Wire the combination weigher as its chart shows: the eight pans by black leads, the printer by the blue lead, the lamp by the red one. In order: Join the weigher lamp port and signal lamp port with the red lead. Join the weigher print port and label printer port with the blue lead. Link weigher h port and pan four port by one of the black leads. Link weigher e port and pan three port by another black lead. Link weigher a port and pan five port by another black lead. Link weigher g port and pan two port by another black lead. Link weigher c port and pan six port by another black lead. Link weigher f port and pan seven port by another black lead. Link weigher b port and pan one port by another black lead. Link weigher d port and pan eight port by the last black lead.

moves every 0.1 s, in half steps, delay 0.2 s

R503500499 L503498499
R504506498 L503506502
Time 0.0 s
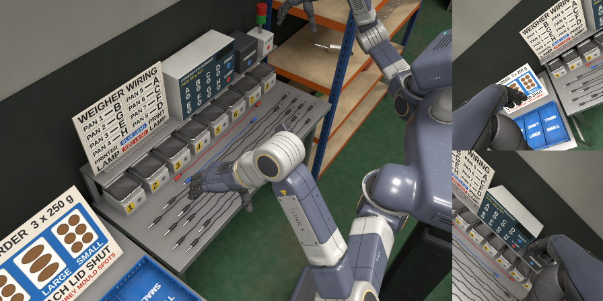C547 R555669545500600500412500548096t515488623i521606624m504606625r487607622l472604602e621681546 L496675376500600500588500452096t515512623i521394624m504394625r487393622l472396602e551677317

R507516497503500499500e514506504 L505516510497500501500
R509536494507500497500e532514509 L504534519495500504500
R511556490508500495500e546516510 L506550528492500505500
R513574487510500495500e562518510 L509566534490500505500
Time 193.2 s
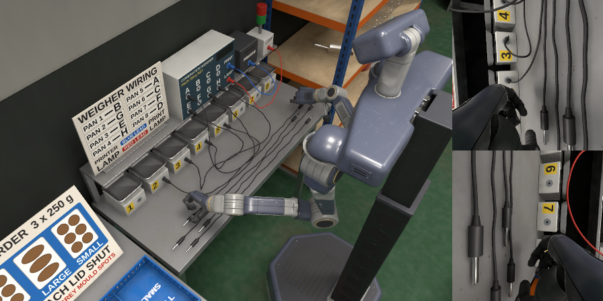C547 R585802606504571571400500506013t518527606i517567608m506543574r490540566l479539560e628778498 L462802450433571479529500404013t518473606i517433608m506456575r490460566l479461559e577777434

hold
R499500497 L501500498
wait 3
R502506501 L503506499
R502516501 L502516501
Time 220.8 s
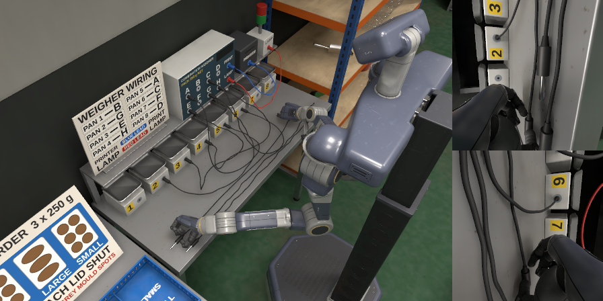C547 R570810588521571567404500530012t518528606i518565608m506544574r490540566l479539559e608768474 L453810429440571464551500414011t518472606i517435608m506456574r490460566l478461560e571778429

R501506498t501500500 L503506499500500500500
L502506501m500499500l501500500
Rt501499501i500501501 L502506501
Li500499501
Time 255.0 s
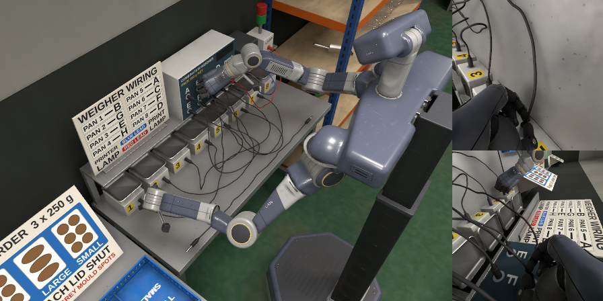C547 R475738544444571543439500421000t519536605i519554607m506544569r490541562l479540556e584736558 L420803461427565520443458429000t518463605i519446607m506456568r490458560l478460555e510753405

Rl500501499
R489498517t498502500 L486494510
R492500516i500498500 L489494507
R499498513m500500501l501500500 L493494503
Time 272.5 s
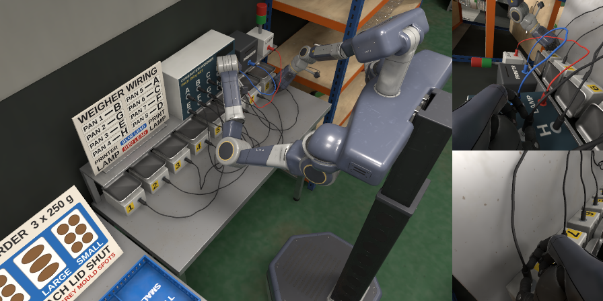C547 R559803638463568563448542425008t518530607i518561607m507545563r490543556l478542551e634711581 L494737568452577542434500425007t519469606i518438607m507455562r490457555l478458551e503732461

R506498494t500501500m500500506r500499505l501497505 L504500493502498504500m500500506r500501504l501503505
R512498489502502504500m500500506r500497504l501498506 L510500488506496506500t499501500m500500506r500502507l501501506
R517500487506504506500m499500505r500498504 L515502483507494507500r500501505
R517498487507506507500l500501503 L518502483506492509500m500500503r500501505l500499503
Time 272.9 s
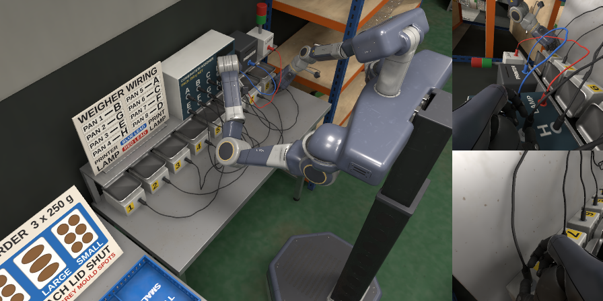C547 R559803638464568563448542425010t517529607i518564608m507544569r490541561l478540555e634711581 L495737568451576542434500425008t518470606i518436607m507456569r490458560l478460554e503733460

R514498490504504505500l500500502 L513500487505494508500r500500502l500500502
Rm500500501r500501501 L507500493m499500501
R502498497r500501501
Rr500501501 Lm500500501
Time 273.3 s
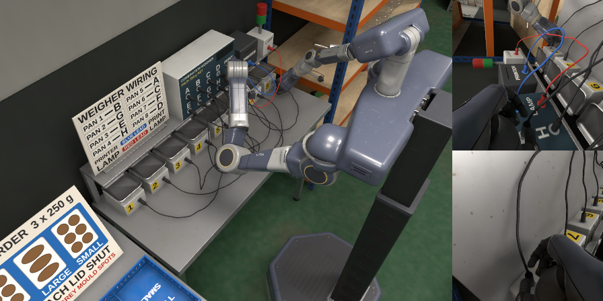C547 R563803636463564567444542428009t518530607i518564608m506544573r490539564l478539559e641711581 L498738565445571543438500422009t518470606i518436607m507456573r490460566l478460559e504737457

hold
Rt500504499i500496500r500500501 Lt500496500i500503501
Rt500505499i501495500 Lt500495500i500504501
Rt500504500 Li500505500
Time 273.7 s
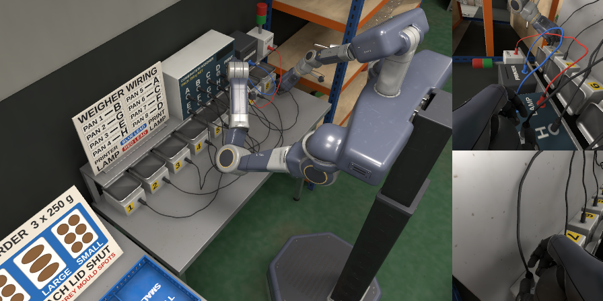C547 R563803636463565567444542428009t518530607i518564608m506543574r490540565l478539559e641711580 L498738565444571543438500421009t518470606i518436607m506456574r490460566l478461559e504737457

Ri501495500 Li501505500
Rt500501500 Lt500498500
R499498497t500501500 Li500502500
Rt500502500 Lt500498500
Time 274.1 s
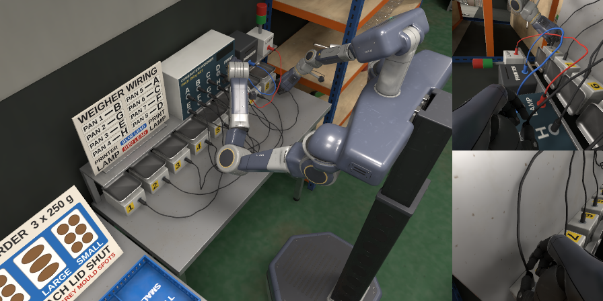C547 R563803636463564567444542428002t518534606i519559608m506543574r490540566l478539559e641711580 L498738565444571543438500421002t518466606i518441608m507456574r490460566l478461559e504737457

Rt500500499i500498499 Lt500500499i500502499
Rt501505497i501493497m500500498r500501498l501501498 Lt500497497i501506497m500500497r500500498l501500498
Rt501509494i502489494m500500497r500500497l501501497 Lt500500499i500501499m499500500r500500501l501500500
Rt501508496i502491495m500500497r500500497 Lt501497498i501504498m500500499r500500499l500500499
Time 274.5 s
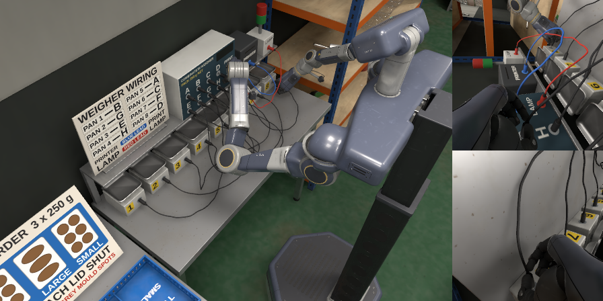C547 R563803636463564567444542428000t518536606i519556607m506544574r490540566l478539559e641711580 L498738565444571543438500421000t518464606i519444608m507456574r490460566l478461559e504737457

Rt501507497i501493496m500500497r500500497l501500498 Lt501493497i501506497m500500497r500500497l500500497
R501498498t500506498i499494497m500500497r500500497l501500498 L499498497r500500497l500500497
R496498502t500504498i499496498m500500497r500500497l500500498 L496498500m500500497r500500497
R491498506502500501500t500501499i499497499m500500497r500500497l500500498 L491498504t500495498i501505497m500500497r500500497l501499498
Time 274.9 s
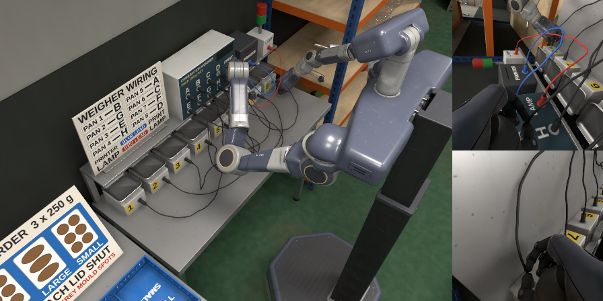C547 R563803636463565567444542428000t518537606i520555607m506544570r490540562l479540556e641711581 L498738565445571543438500421000t518464606i519445608m506456571r490460563l479461557e504737457

R486498508i500497499m500500497r500501498l500501498 L486500508i501505498m500500497l501499498
R484498511m500500499l500501499 L485500509t500496498i501504498m500500497r500500497l501499498
R484498511r500501500 L483498508m500500497r500499497l500500498
R483498513 L481498507t499496499m500500497l500500498
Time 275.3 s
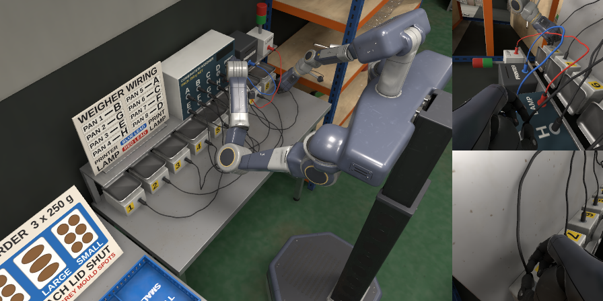C547 R562803636462564567444542428000t518536605i519555608m506544566r490541559l479540553e640712581 L497738566445571543438500422000t518464606i519445607m507456567r490460560l479460554e504737458

R480498516t500504500i501496499l500500501 L478500510l500499498
R479498518t500505499m500501499r500501499l501500500 L474502512t499495498i500505498m500499498r499499499l500499499
R482496517i501495499m500501498l500500499 L476502508t499494498r499499499
R488494516r500501498l500501498 L479500503l500499499
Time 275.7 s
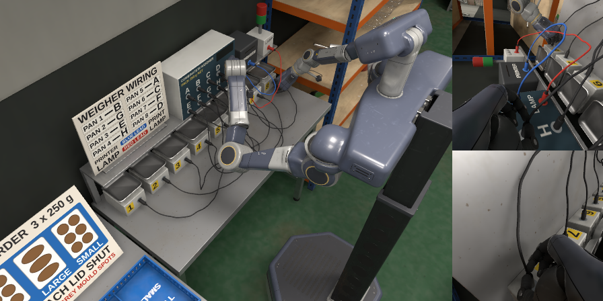C547 R560803638462564567444542428000t519535605i519555607m506544566r490541559l478541554e637713581 L496737567445571544438500422000t519464605i519445607m507456564r490459558l479459552e504736459

R489492514m500500498 L482498503502498501500i501505498r500499499
R487492513r499501498 L482498505
R484494514 L484500507i501506498r500499499
R484496514 L484500507t499493498
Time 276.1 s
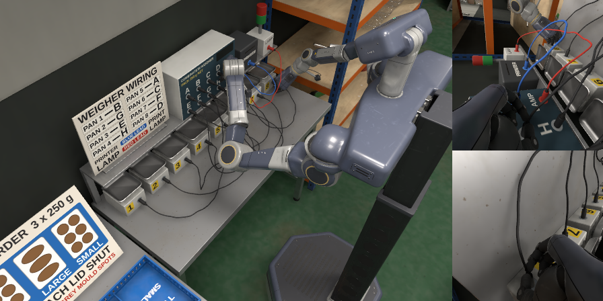C547 R559803638462565566445542428000t519536606i519555607m506545564r490542557l478542552e636714581 L495738568445571544438500422000t519464606i519445607m507455563r490458556l478458551e504735459

R484498514 L484502507
R486498515 L482504505
R491496511 L487504501
R497496505i500495498l500500499 L492502497
R500496500m500501499 L497502493t499494498i501505498
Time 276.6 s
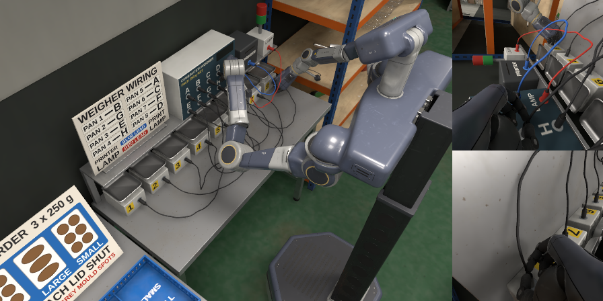C547 R559803638462564566445542428000t519536605i519555607m506544564r490543557l478542552e635714581 L495738568445571544438500422000t520464606i519445607m507455563r490457556l478458551e504735459

R504496498 L501502491
Rt499502499i500499499m500500502r500499502l500499501 L501500491t499498498i500502498m500501502r500501502l500501501
Rt499497501i499504500m500498507r501497504l501499502 Lt499503501i499496499m500501507r500502507l501502505
Rt499494501i499508500m500499509r500498508l501498507 Lt500507502i499492500r500502506l501502507
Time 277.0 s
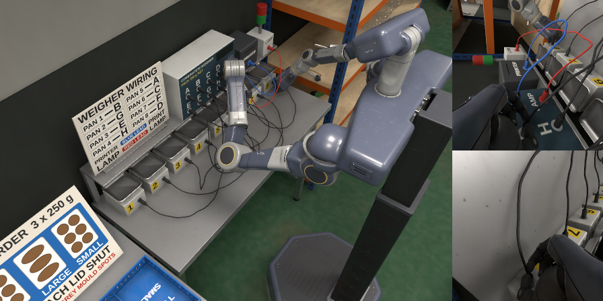C547 R560803638462564567444542428000t519536606i519555608m506545563r490543556l478542551e637713581 L495738568444571544438500421000t519463606i519444608m507455563r490457556l478458551e504736458

Rt499493502i499509500m500499507r500499507l501499505 Lt500508502i499492500m500500505l501502506
R500496496t500495500i499507500m500500505 Lt500505501r500500502l500501504
R500498496t500498500i500503501m500500502r500500502l500500502 Lt500502499i500499500m500500504r500500502
Ri500500501m500500502 Lr500500502
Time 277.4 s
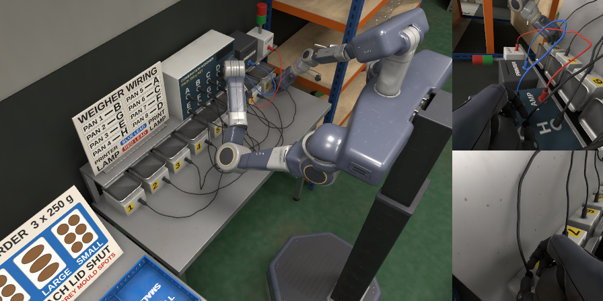C547 R560803638462564567444542429007t517531607i518562607m506544571r490540564l479540557e638713581 L495738567444571543438500421007t518469607i518437608m507456570r490460562l479460557e504736458

R500498496i500499500r500500501 L502498497r500500502
R501490491l500500501 L503492495r500500502
R503482488 L506484490
R512472481t500501500 L513472482
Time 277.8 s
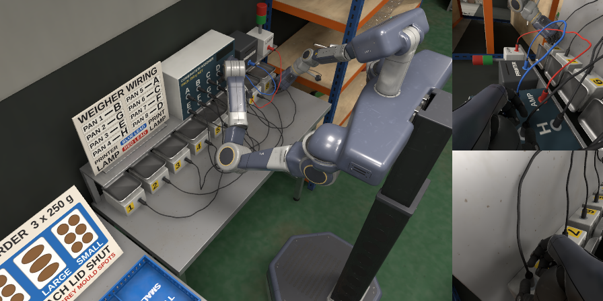C547 R560803638462564567444542429010t518529607i518565608m506543574r490540566l478540558e638712581 L495738567444571543438500421009t518471607i518436608m507456574r490460565l479461559e504736458

R519462474 L519464474
R529456469 L523458463e486486489
R536454468 L523458456
R532460475 L521466459
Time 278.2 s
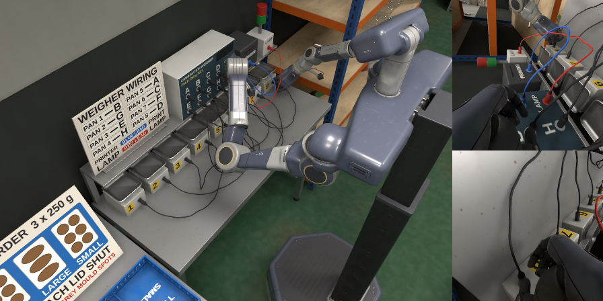C547 R562797634463564567444542429009t518530607i518564608m506543574r490540566l478540559e643706581 L498733564444571544438500421009t518471606i518436608m507456574r490460566l479461559e503735458

R523472482 L515478469
R511486490 L506488483
hold
hold
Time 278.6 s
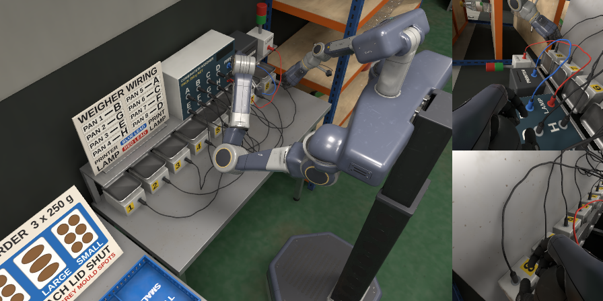C547 R569789629462564567444542429009t518530607i518564608m506543574r490540566l478540559e651697578 L502725556444570544438500421009t518471606i518436608m507456574r490460566l479461559e501733455

hold
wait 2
R502498497
L502498497
hold
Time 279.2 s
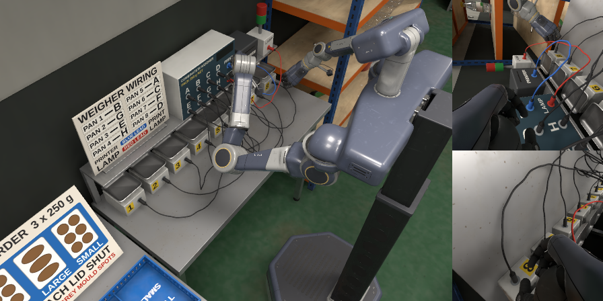C547 R569789629462564567444542429009t518530607i518564608m506543574r490540566l478540559e651697578 L502725556444571543438500421009t518471606i518436608m507456574r490460566l479461559e501733454

L500498496
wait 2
R504494493t500499500i500501500 L504496493i500499500
R513490487t499495500i499504500 L511492490t499503500i499497500
R524482480 L517488485
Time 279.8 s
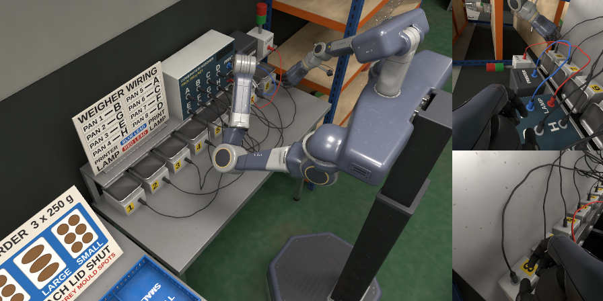C547 R569789629462564567444542429009t518530607i518564608m506543574r490540566l478540559e651697578 L502725555444571544438500421009t518471606i518436608m507456574r490460566l479461559e500733454

R535474475 L523486479t499504500i499496500
R541468469t499492500i499508500 L530482474t499505500i499495500
R543466465t500496500i500504500 L532480471t500504500
R541464464t498490503i498511503 L532480471t499510501i499490501
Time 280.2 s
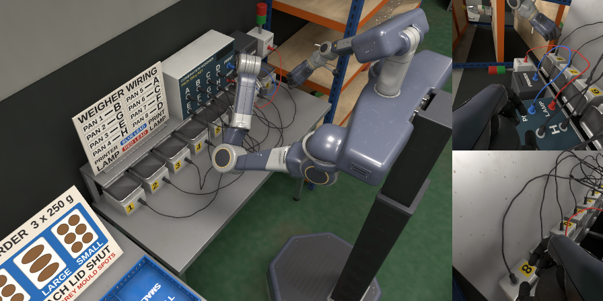C547 R575785625463564567444542429016t517525607i517569608m506543574r490540566l478540559e656693576 L507723552444571544438500421015t517474606i517432608m507456574r490460566l479461559e500733454

R537468467t498488509i499509508 L530484474t499509502
R523480479e525492483 L520490484i499493501
Ri500505505e519516493
Rt499498502e513526499
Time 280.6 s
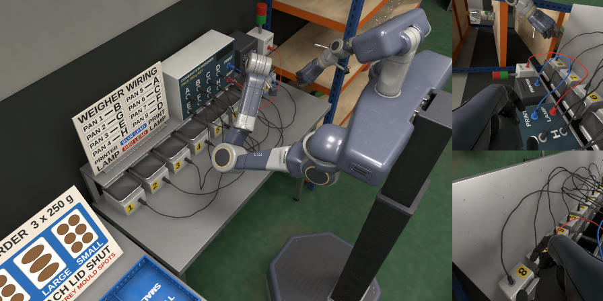C547 R584778618463564567444542429035t515512613i515581614m506543574r490540566l478540559e665685570 L513719547444570544438500421030t516484608i516422609m507456574r490460566l479461559e500732454

Re517528496 Lt500501501i500499502
R512488489t501496506i500509509e525520487 L508494491t499505509i499491514
R529474473t501491508i500510508e536496473 L522486481t500510514i500492515
R535466467t501494507i500505506 L528484475t500506509i500494508
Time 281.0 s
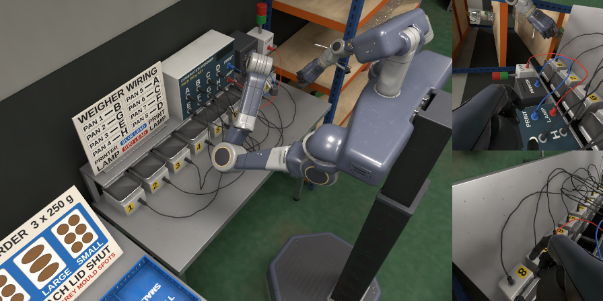C547 R584778618462564567444542429041t514508616i515585617m506543574r490540566l478540559e669690568 L514719547444571543438500421033t516486609i515420611m507456574r490460566l479461559e500732455

R531468472t499491503i500507501 L525484475t500509507i501496503
R523476479t503496501i500504501 L516488482t502506504i500493502
R514484485t502489499i500510498 L510492488t501514503i500487502
R507490493t500491498i500507498 L505494492t502513500i500490500
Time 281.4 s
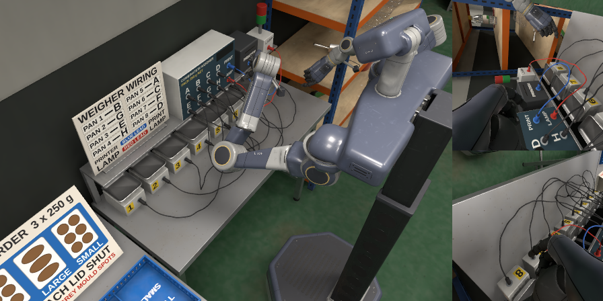C547 R591771612463564567444542429057t514498625i515597625m506543574r490540566l478540559e677686561 L519715543444570544438500421049t516497623i515409624m507456574r490460566l479461559e500731455

L503496495t498510498i500491498
R500498496t499497499 Li500496499
hold
hold
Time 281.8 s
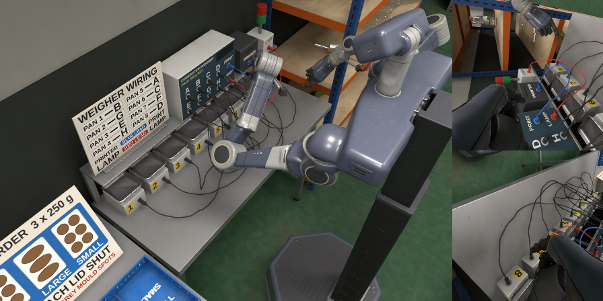C547 R592770611462564567444542429071t515489623i515605624m506543574r490540566l478540559e679685559 L520715542444571544438500421069t516511624i515396624m507456574r490460566l479461559e499730455

Lt500501500
hold
hold
hold
hold
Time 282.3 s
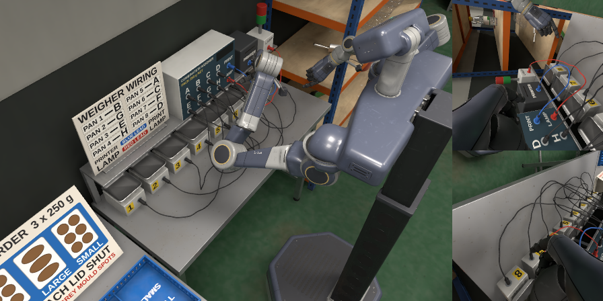C547 R593770611462564567444542429072t515488623i515605624m506543574r490540566l478540559e679685559 L520715542444571544438500421072t515513623i515395624m507456574r490460566l479461559e499730455

hold
hold
hold
hold
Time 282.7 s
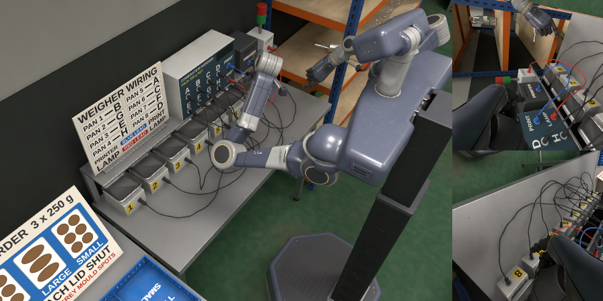C547 R593770611462564567444542429072t515488623i515605624m506543574r490540566l478540559e679685559 L520715542444571543438500421072t515513623i515395624m507456574r490460566l479461559e499730455

hold
hold
hold
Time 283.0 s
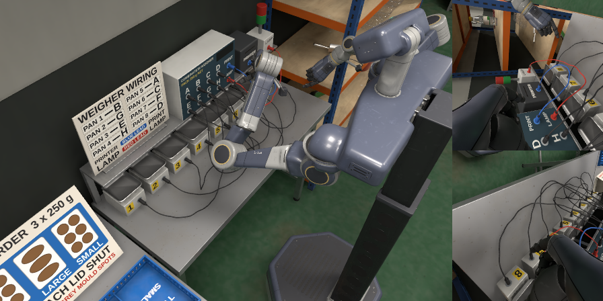C547 R593770611462564567444542429072t515488623i515605624m506543574r490540566l478540559e679685559 L520715542444571543438500421072t515513623i515395624m507456574r490460566l479461559e499730455

hold
hold
hold
hold
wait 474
done
